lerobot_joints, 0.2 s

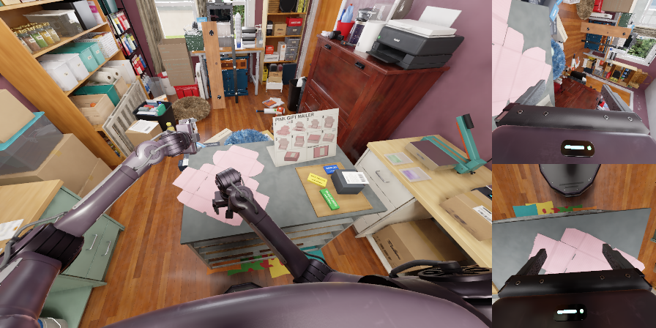R joints 11 -5 -34 93 8 -105 26, 444 0 151, 0 0 -100, 0 100 0, 110. L joints 49 34 -52 85 -22 -37 -13, 736 121 325, 84 -22 -50, 51 2 86, 110. Torso joints 931. Base. Head -9 49. Camera 134 -10 789, 65 -10 -75, -15 -99 0
{"right_j1.pos": 10.7, "right_j2.pos": -4.5, "right_j3.pos": -33.7, "right_j4.pos": 93.1, "right_j5.pos": 8.5, "right_j6.pos": -104.5, "right_j7.pos": 25.7, "right_grip.pos": 100, "left_j1.pos": 48.9, "left_j2.pos": 34.0, "left_j3.pos": -51.7, "left_j4.pos": 84.8, "left_j5.pos": -22.4, "left_j6.pos": -37.5, "left_j7.pos": -13.4, "left_grip.pos": 100, "t1.pos": 930.6, "forward.pos": 0.0, "left.pos": 0.0, "turn_left.pos": 0.0, "pan.pos": -8.5, "tilt.pos": 48.7}

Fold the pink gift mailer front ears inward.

{"right_j1.pos": 10.7, "right_j2.pos": -4.5, "right_j3.pos": -33.7, "right_j4.pos": 93.1, "right_j5.pos": 8.5, "right_j6.pos": -104.6, "right_j7.pos": 25.7, "right_grip.pos": 100, "left_j1.pos": 56.4, "left_j2.pos": 39.3, "left_j3.pos": -62.9, "left_j4.pos": 83.7, "left_j5.pos": -26.8, "left_j6.pos": -27.7, "left_j7.pos": -11.6, "left_grip.pos": 100, "t1.pos": 930.0, "forward.pos": 0.0, "left.pos": -0.1, "turn_left.pos": 0.0, "pan.pos": -8.5, "tilt.pos": 48.8}
